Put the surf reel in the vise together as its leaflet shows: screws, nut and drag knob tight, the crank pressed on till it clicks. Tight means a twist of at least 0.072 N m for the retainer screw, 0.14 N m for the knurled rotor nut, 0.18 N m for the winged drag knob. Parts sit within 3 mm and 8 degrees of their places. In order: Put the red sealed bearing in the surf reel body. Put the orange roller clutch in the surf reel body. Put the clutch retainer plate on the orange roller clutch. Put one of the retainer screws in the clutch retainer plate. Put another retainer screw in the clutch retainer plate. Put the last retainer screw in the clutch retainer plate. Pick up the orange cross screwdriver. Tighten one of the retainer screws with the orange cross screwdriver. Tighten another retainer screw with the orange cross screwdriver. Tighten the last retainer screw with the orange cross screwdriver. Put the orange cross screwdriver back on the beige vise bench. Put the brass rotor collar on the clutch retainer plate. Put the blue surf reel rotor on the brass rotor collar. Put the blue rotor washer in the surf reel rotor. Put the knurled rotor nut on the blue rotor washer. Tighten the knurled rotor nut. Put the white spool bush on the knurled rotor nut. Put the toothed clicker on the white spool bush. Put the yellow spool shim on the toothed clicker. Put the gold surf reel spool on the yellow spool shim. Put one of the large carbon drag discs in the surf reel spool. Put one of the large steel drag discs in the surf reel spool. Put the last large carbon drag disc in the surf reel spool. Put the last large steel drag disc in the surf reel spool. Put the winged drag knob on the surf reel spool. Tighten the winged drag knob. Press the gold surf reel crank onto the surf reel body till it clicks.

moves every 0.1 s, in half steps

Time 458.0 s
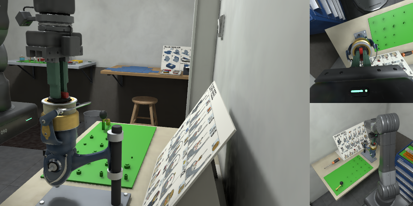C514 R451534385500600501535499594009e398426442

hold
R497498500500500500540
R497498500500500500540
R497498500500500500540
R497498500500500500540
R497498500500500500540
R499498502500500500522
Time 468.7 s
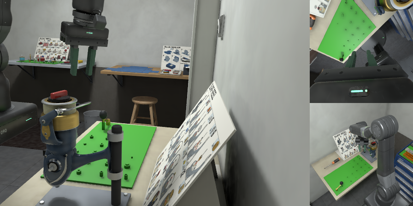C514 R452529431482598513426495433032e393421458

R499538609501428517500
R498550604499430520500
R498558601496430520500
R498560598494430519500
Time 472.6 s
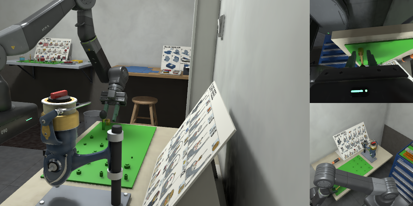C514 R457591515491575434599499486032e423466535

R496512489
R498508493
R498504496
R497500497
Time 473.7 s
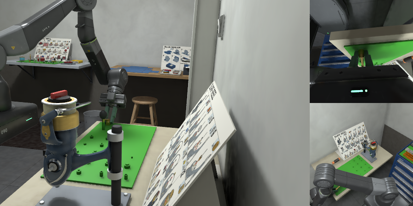C514 R456592514491574434599499486018e424467535

hold
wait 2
R497480500
R498458499
R500434484503500500500
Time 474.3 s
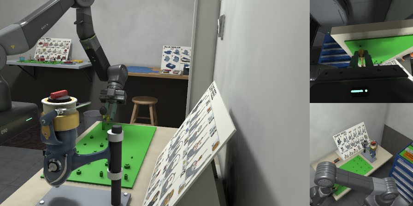C514 R456586514491575434599499486018e423463533

R500422460503500500500
R497424424507500498500
R493434394510500498500
R491442390511500499500
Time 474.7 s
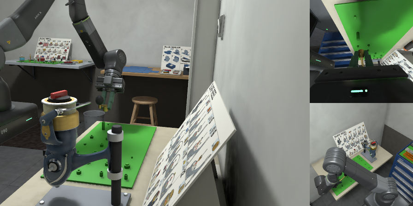C514 R456571496492579439599499486018e419447518

R492448398511500499500
R496444400511500499500
R497440395511500499500
R496442391511500496500
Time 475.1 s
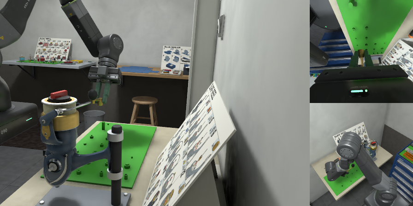C514 R455559474492585447599500486018e413434498

R493446391511500496500
R493444394510500498500
R497438395510500498500
R497436395510500498500
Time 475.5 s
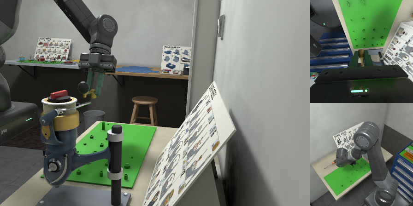C514 R454547451494589455599499486018e402424480

R497438395511500499500
R497442392511500499500
R498444391510500498500
R496446394510500498500
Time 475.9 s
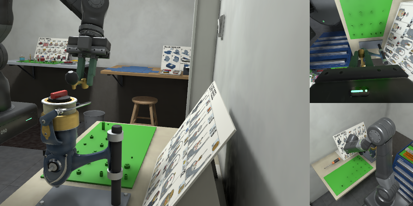C514 R453534427495593464599500486018e391420468

R496448397510500498500
R496448391511500499500
R495450385513500498500
R495460385517500496500
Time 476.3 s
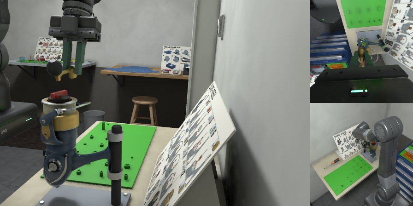C514 R452524403497596474599499486018e387419460

R491470387523500498500
R488478387531500498500
R486484390538500496500
R482498392542500494500
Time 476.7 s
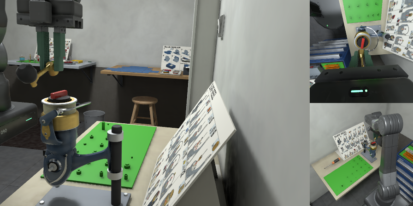C514 R449520379500600499599500486018e392423446

R480516397543500492500
R484542410549502492500
R489566430553500493500
R495592459552500492500
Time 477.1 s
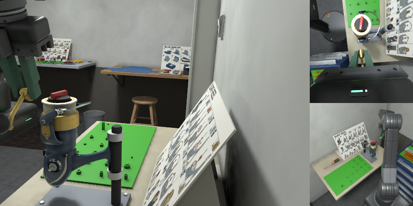C514 R446531361505593536599500485018e402437419

R502608488547500491500
R504614514543500492500
R503616524539500494500
R500606524534502494500
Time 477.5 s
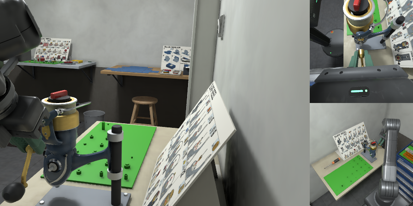C514 R448556363510576564599500485018e409457399

R499590523529502496500
R499568523521500497500
R503552524510500498500
R503530521
